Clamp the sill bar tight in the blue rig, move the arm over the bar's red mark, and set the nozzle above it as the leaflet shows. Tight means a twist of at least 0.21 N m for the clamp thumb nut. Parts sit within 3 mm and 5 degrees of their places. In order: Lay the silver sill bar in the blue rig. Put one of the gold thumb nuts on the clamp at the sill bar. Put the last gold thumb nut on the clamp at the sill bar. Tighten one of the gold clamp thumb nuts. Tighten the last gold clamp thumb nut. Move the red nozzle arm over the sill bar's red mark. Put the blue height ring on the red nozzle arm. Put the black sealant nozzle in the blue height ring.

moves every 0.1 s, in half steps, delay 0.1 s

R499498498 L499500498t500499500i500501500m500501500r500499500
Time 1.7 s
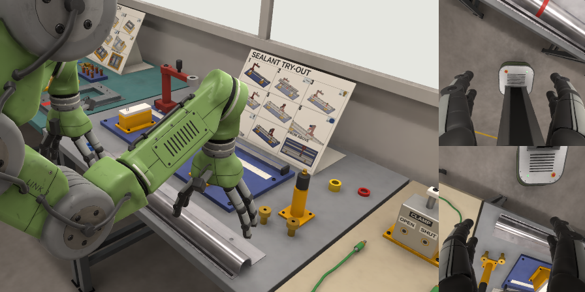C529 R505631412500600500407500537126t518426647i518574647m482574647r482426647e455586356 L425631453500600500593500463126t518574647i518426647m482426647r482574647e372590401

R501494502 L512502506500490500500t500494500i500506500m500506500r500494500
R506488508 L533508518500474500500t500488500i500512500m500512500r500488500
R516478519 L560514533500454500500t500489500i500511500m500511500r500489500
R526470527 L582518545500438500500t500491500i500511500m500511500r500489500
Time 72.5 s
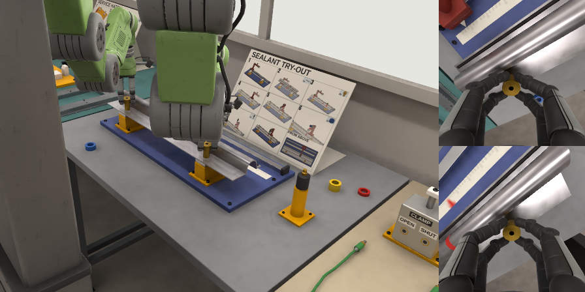C529 R499641503500600500503500400010t519485646i518512647m482512647r482488646e495584426 L431642576500600500511500401004t518510646i518490646m482487646r482511646e430591499

R501498497500610500500t500515494i500482490m500479489r500518491 L501496497500610500500t500490495i500516492m500517492r500482492
R501496497500610500500i500481490m500479489r500519490 L500494496500610500500
R501496497502610499500r500517491 L502494495500610500500
R501496497502610499500 L502494495500610500500i500516492m500517492
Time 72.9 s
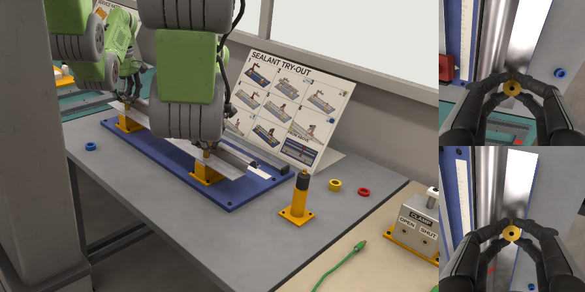C529 R499641503500600499426499433003t519490645i518509645m482509646r482491645e495581425 L431642576500600500430500428001t519509645i518491645m482490645r482510645e430590499

R500496496500610500500r500516492 L500494496500610500500
R501496497500610500500e500492504 L501494497500610500500
R501496497500610500500 L501494497500610500500e499494503
R500496496500610500500 L501494497500610500500
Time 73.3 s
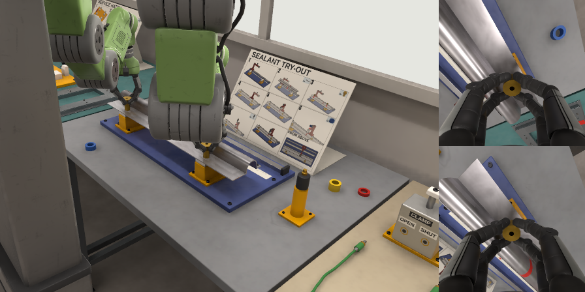C529 R499641503500600499400500496003t519490645i518509645m482509646r482491645e495580426 L431642576500600499401500489001t520509645i518491645m482490645r482510645e430589499

R498496496500608500500 L501494497500608500500
R498496496502594499500 L501494497500594500500
R498496496502578499500 L501494497500578500500
R498496496500570500500 L501494497500570500500
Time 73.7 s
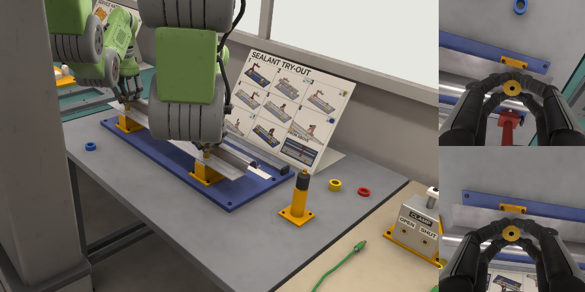C529 R499641503500600500429500570003t520490645i518509645m482509646r482491645e495577426 L431642576500600499424500565001t520509645i518492645m482491645r482510645e430588499

R500496496501570502500 L502494499500570500500
R500496496500570500500 L501494497500570500500
R500496496500568500500t499511495i500484492m500480490r500517492 L501494497502570499500
R499496494500568500500 L502494499502568499500
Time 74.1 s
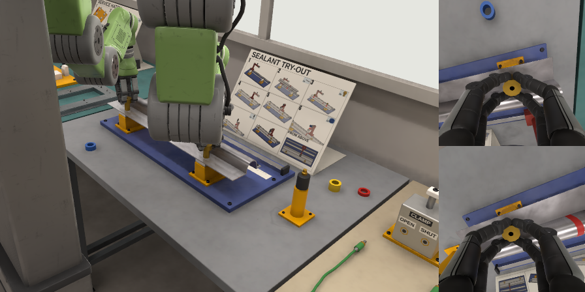C529 R499642503500600500471500596000t520493644i518507644m482509646r482491645e495575426 L431642576499600499465500594001t520509645i518491645m482491645r482510645e430587499

R499496494500568500500 L502494499500568500500t499492496i500514493m500514493r500485492
R499496494500568500500 L504494498500568500500t499490495i500516492m500516492r500483491
R499496494500568500500 L503494496500568500500
R499496494501570502500t498508496i500485493m500482491r500515493 L503494496502570499500t499491496r500484492
